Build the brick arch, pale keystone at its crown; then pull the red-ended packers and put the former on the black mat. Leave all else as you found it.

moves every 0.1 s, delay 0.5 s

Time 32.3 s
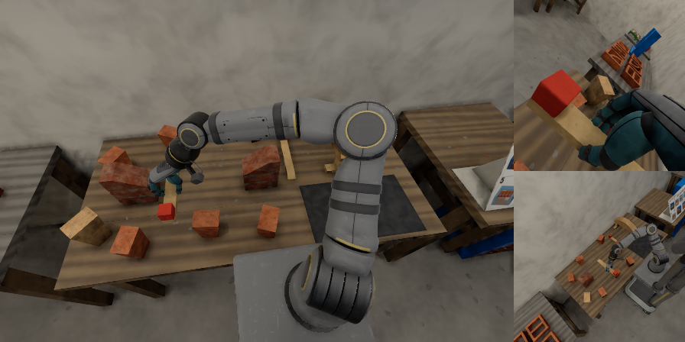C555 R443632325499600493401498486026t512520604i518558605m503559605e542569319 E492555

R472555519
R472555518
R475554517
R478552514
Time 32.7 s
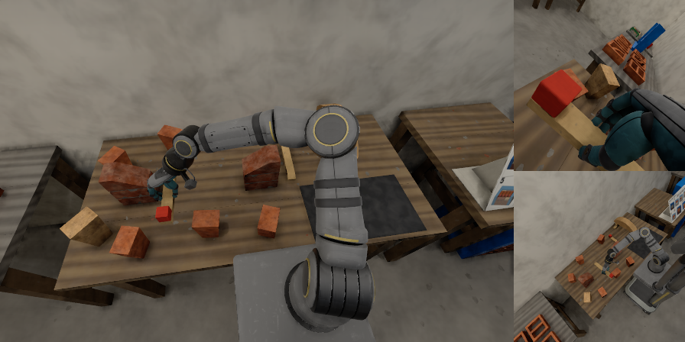C555 R435646329499600492401498486026t512520604i518558605m503559605e534576324 E492555

R486545510t505532486m501486494
R492535505
R498522502
R500510501
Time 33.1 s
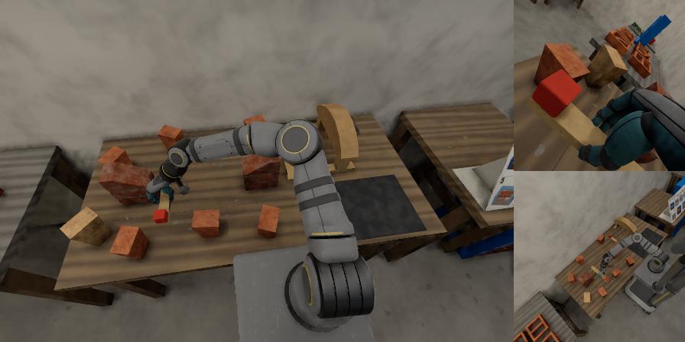C555 R426664335499600492401498486026t512520604i518558605m503559605e523589328 E492555

hold
hold
hold
hold
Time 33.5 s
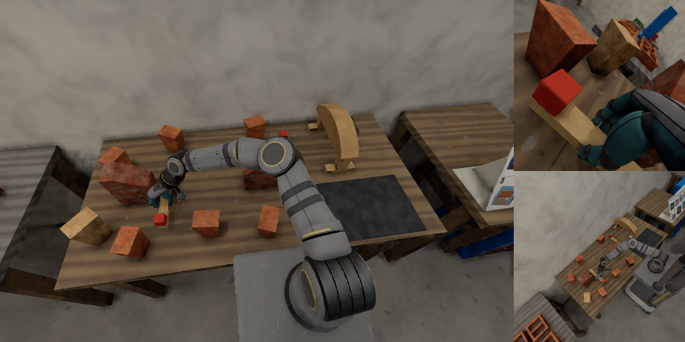C555 R420680339499600492401498486026t514520604i518558605m504558605e514603328 E492555

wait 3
R500504499502499498500
R500509499503498496500
R499513499504498496500
R500514500503499497500e491508498
R500513500e495509499
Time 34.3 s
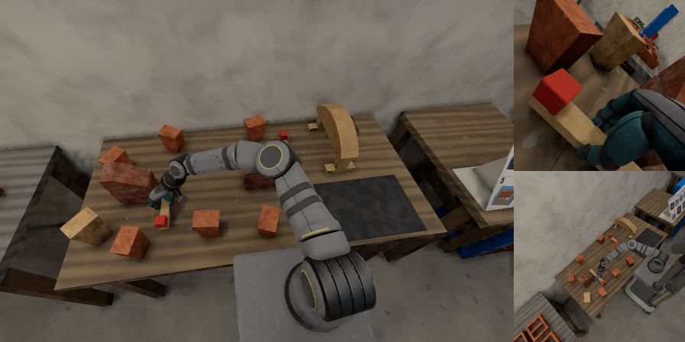C555 R419682339499600493401498486026t514520604i518558605m504558605e514603328 E492555

R501511500
hold
Rt502532487m500487495
hold
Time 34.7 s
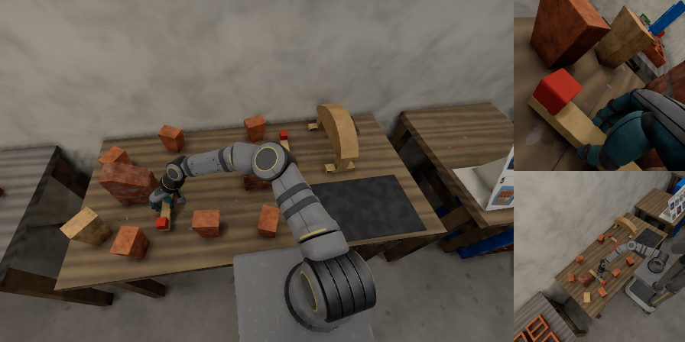C555 R419686339503600496401503484026t514520604i518558605m504558605e511604327 E492555

hold
R501503500t501517495i499489497m500494498
Rt501500500i500500501m500499500
Rt500499500i500501500m500501500
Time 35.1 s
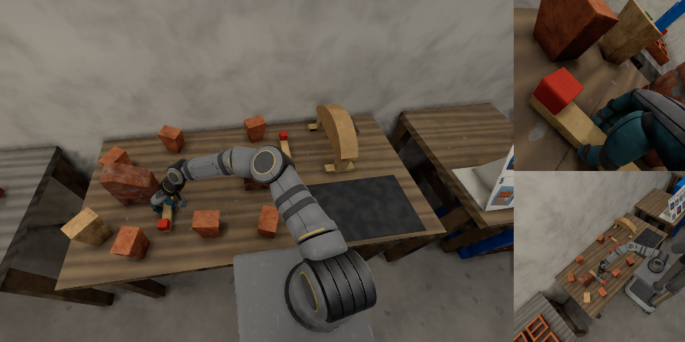C555 R419688339503600497401503484026t514520604i518558605m504558605e510607327 E492555

Rt500499500i500502500m500502500
R501500500t500499500i500502500m500502500
R501496500t500498500i500503500m500503500
R502484502t499491500i500508500m500508500
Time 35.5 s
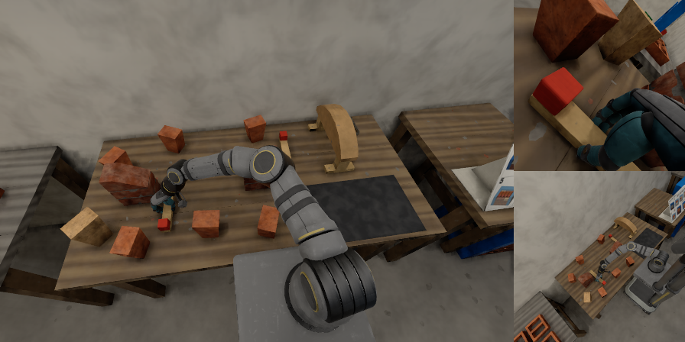C555 R419689339503600497401503485027t514518604i518558605m504558605e510607327 E492555

R506472505t499488500i500513500m500513500
R518465516501500500500t499491500i500510500m499510500
R533465527502500501500i500505500
R545469536503500501500
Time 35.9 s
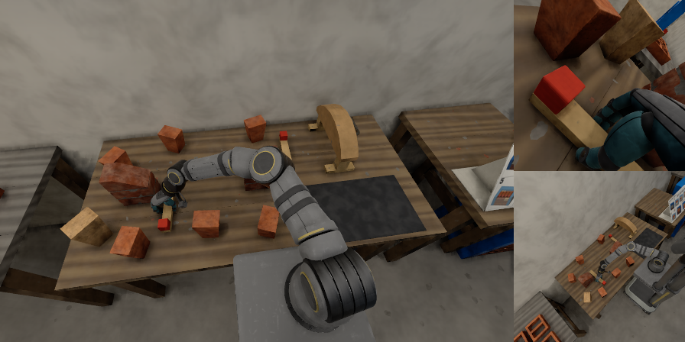C555 R419689339504600497401503484032t514516604i518561605m504561605e510607327 E492555

R551473541503501501500
R553476543503501501500
R554477544503501501500
R554477545e543497501
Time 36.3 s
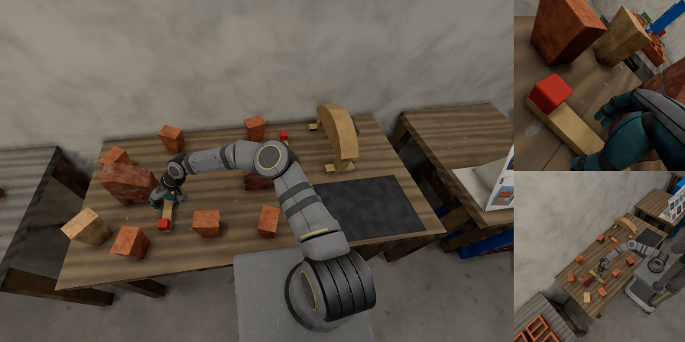C555 R422681342504600498401503485053t513506605i518572605m504572605e513602328 E492555

R554477544503500501500e540500500
R554477544503501501500
R555477544503501501500
R554477544503501500500
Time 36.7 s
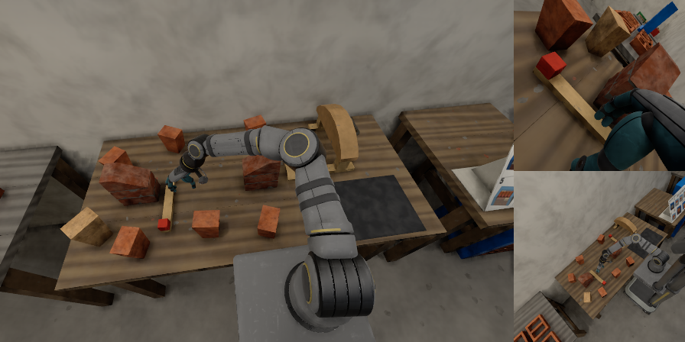C555 R438672355502600501401502486054t513506605i518572605m503573605e527596331 E492555

R554477545503501500500
R553478544503501501500
R551479542503501501500
R544482535
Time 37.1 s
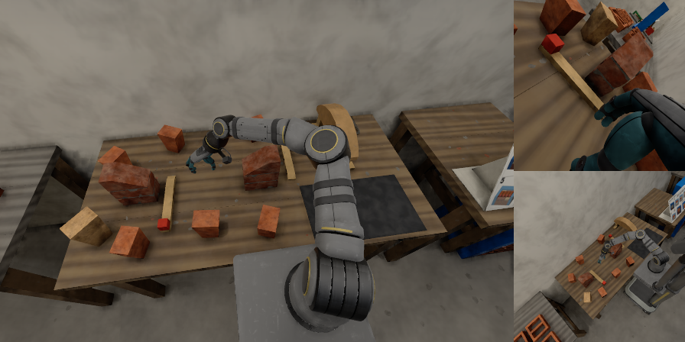C555 R457663371500600505401501487054t513506605i518572605m503573605e543595331 E492555

R534486527502500500500
R521491516
R510495508501500500500
hold
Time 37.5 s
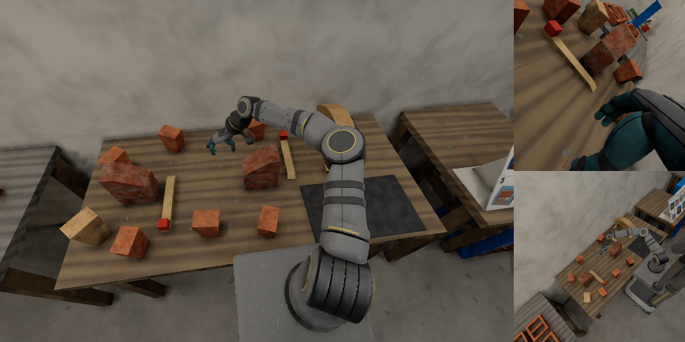C555 R472657384500600508401501487054t513506605i518572605m503573605e549595330 E492555

hold
hold
hold
hold
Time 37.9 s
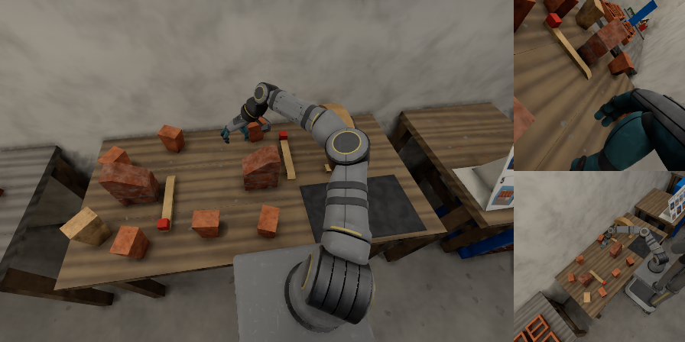C555 R483653393499599510401501488054t513506605i518572605m503573605e551596329 E492555

R500501500
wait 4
B501497500
B503487500
B505473500
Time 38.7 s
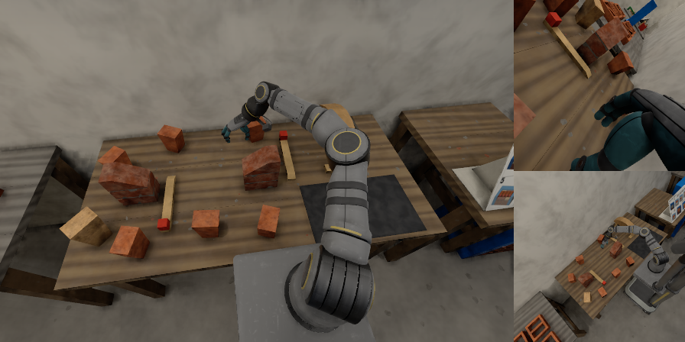C555 R483653393499599511401501488054t513506605i518572605m503573605e551596329 E492555

B508460500
B511450500
B512444500
B512441500
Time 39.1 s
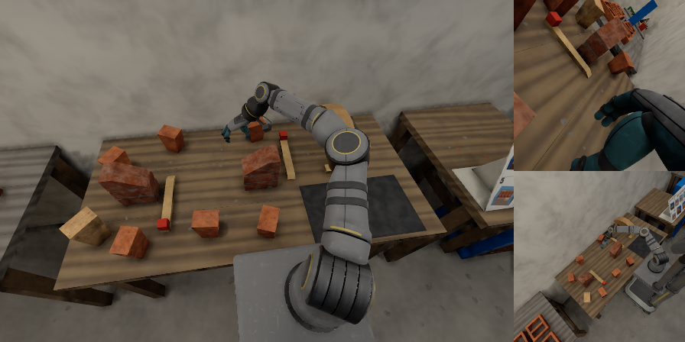C555 R483653393500599511401501488054t513506605i518572605m503573605e552596330 E492555

R500499499 B512442500
B511446500
B510454500
B508466500
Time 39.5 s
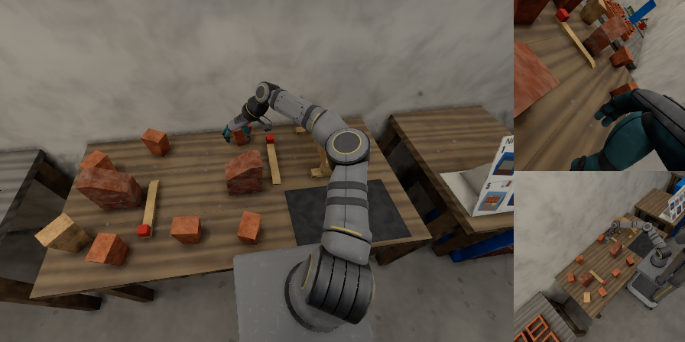C555 R483653393499599511401501488054t513506605i518572605m503573605e549596328 E492555

B505479500
hold
hold
hold
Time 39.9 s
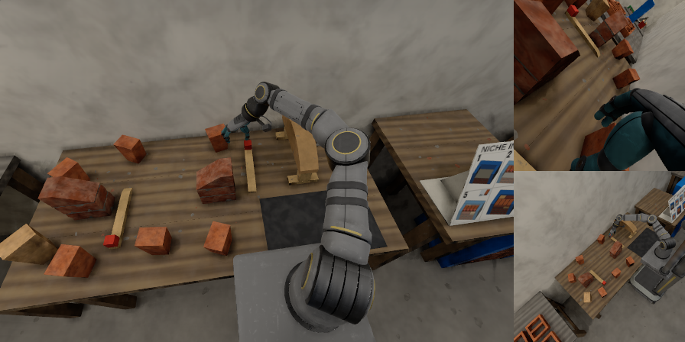C555 R482653393499599511401500488054t513506605i518572605m503573605e550596329 E492555

hold
hold
hold
R501513500
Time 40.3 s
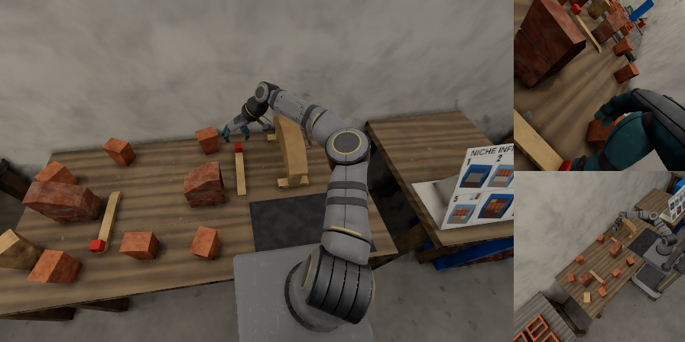C555 R483653393499599511401501488054t513506605i518572605m503573605e551596329 E492555

R501527500
R501543500
R501551501500500501500
R502549500
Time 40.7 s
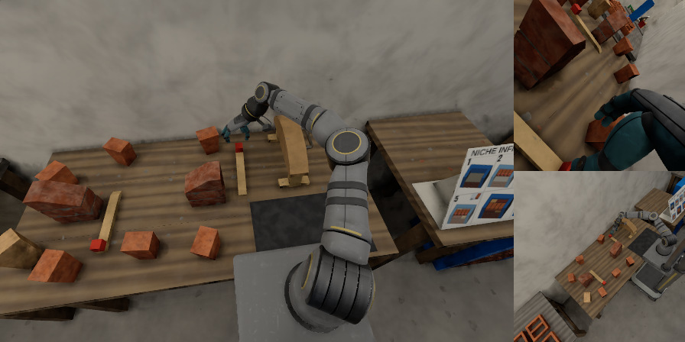C555 R483653393499599511401501488054t513506605i518572605m503573605e551596329 E492555

R502540500
R501525500
hold
hold
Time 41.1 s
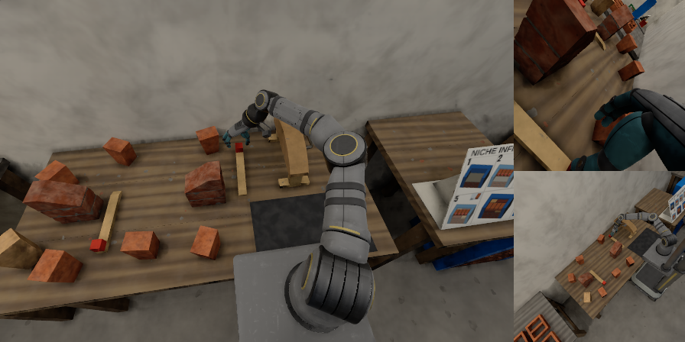C555 R483664393499599510401500488054t513506605i518572605m503573605e551601330 E492555

hold
hold
hold
Re497493500
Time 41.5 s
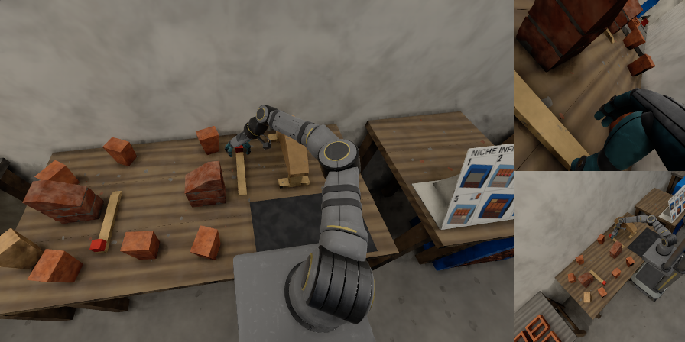C555 R483675393499599510401500488054t513506605i518572605m503573605e550606331 E492555

Re491482500
Re486477501
Re483475500
R501499500e481477500
Re479478499
Re478480498
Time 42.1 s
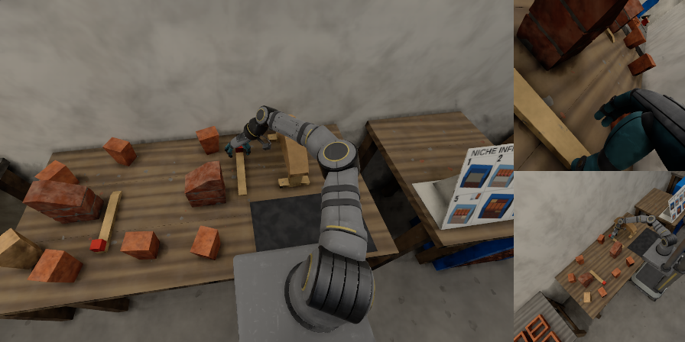C555 R483675393499599510401500488054t513506605i518572605m503573605e549605331 E492555

Re476482498
R500499501500501500500e474485497
Re476488497
hold
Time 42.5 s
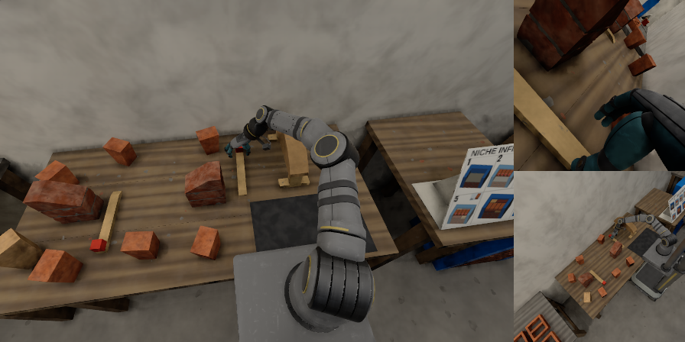C555 R483675393499599510401500487054t513506605i518572605m503573605e543597331 E492555

hold
R501499500
hold
hold
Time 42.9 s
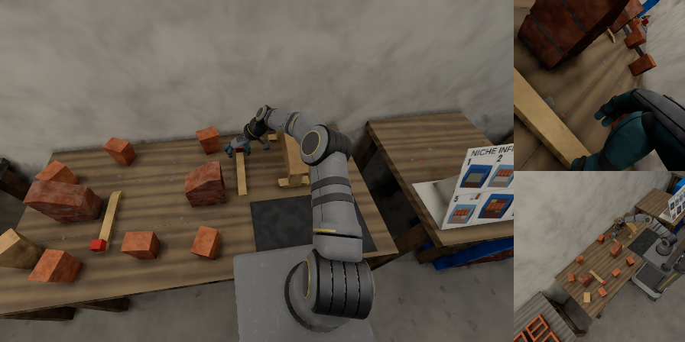C555 R483675393499599510401500488054t513506605i518572605m503573605e537593330 E492555

R501508500t500504500i500497500m500497500
R501517501t500505500m500498500
R501526501t501516499i499490500m500495500
R501529501500501500500t500502500i500499500m500499500
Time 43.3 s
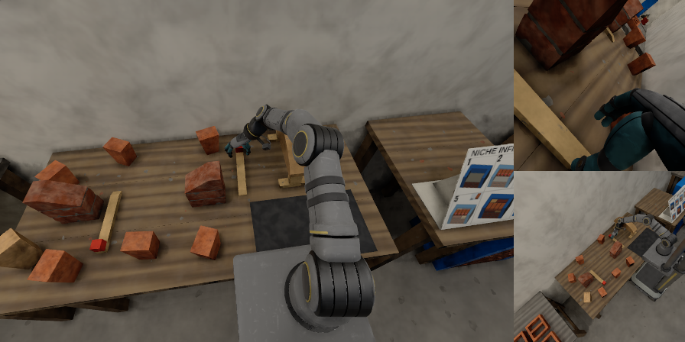C555 R483675393499599510401500488054t513506605i518572605m503573605e533591330 E492555

R501528501t500512498i500492499m500494499
R501523501t499494500i500503500m500499500
R500515500
Rm500502501
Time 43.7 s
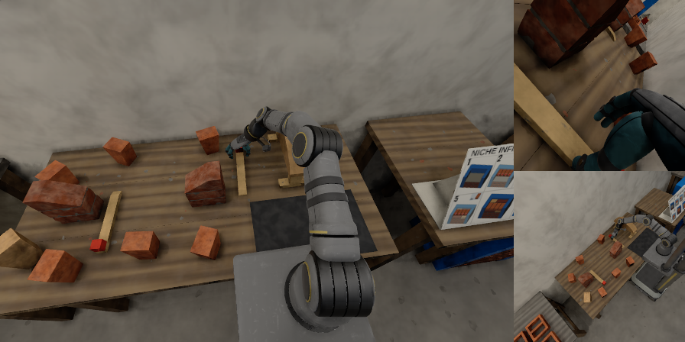C555 R483679394499599510401500488045t513511605i518569605m503570605e533594331 E492555

R500502500
Rm500501500
hold
hold
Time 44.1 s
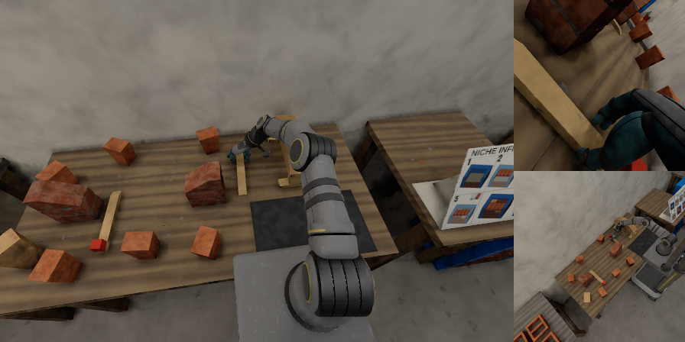C555 R483687394499599510401500489041t513513604i518567605m503567605e533600332 E492555

Rt500507500i500495500m500494500
Rt500512500i500489500m500488500
Rt500512500i500488500m500488500
Rt500511500i500487500m500488500
Rt500499500i500498500m500499500
Rt501512497i500492498m500496498
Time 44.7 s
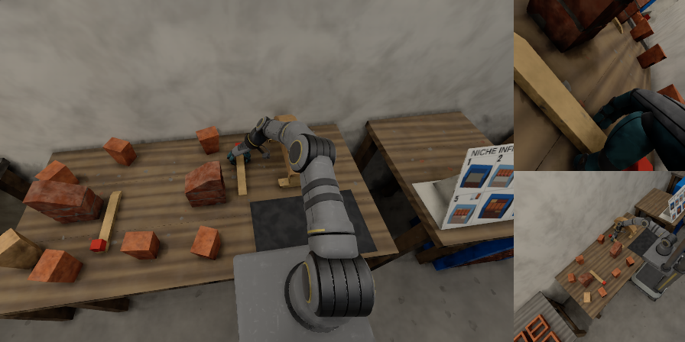C555 R483688394499599510401500489045t512511604i517568606m503568605e533601332 E492555

Rt503526491i500486494m500493496
Rt504534486i499480492m501489495
Ri499480492
Rt503533487i499477492m501487496
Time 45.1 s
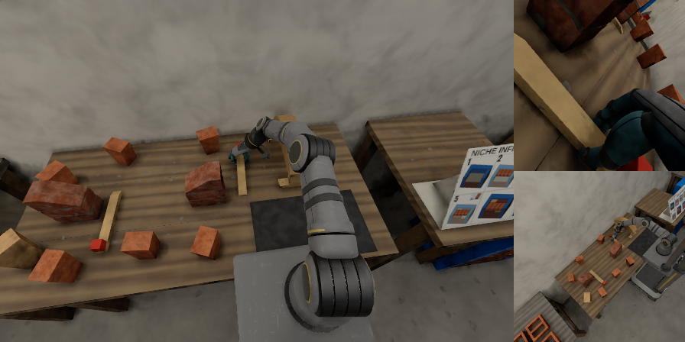C555 R483688394499599510401500489029t512517605i518558606m503558606e533600332 E492555

Rt503532487
hold
hold
R501489499
R502478498
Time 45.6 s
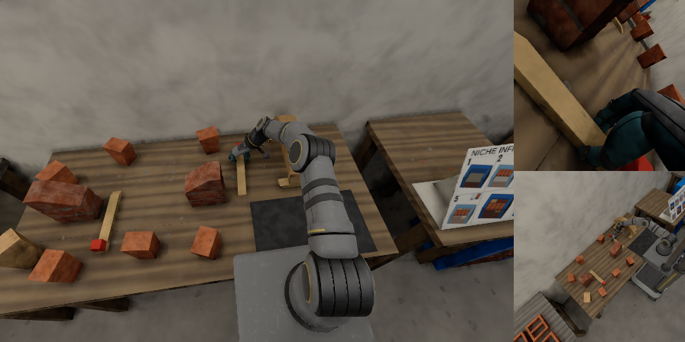C555 R483688394499599510401500489026t513520604i517558605m504558605e533601332 E492555

R504464491
R508456482
R512449472500501500500e515440480
R515445465e516436472
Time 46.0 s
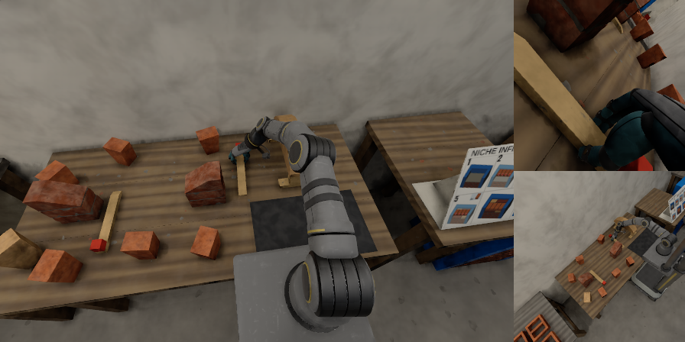C555 R483688394499599510401500489026t513520604i518558605m504558606e533600332 E492555

R516443461499502500500
R517442460
R518442460499503500500
R520444461499505500500
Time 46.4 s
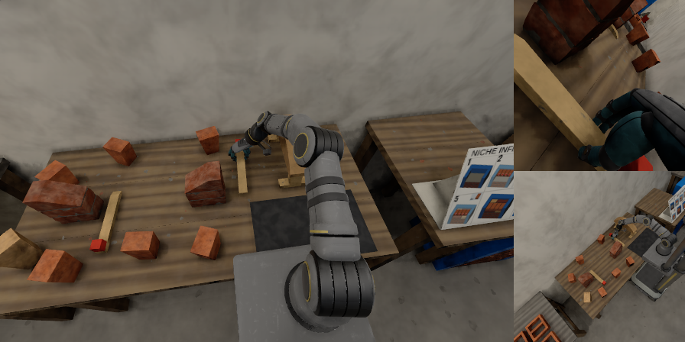C555 R485677390499599511401500489026t513520604i518558605m504558606e536586328 E492555

R524452468499511500500
R527462476499518500500
R528473486499523500500
R527482494499525499500
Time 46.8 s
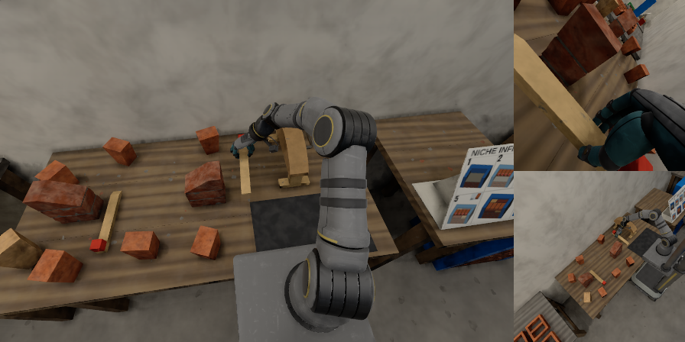C555 R490658379499599511400500492026t513520604i518558605m504558606e541566316 E492555

R526488499499526499500
R525492502499526500500
R525494503499526500500
R525495504499526500500
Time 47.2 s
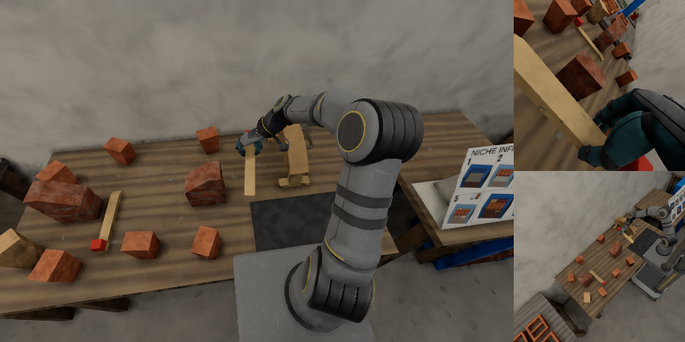C555 R496644370500599511400500502026t513520604i518558605m504558606e543555304 E492555

R525495504500526499500
R525496505500526499500
R524496504500526499500
R524496505500526500500
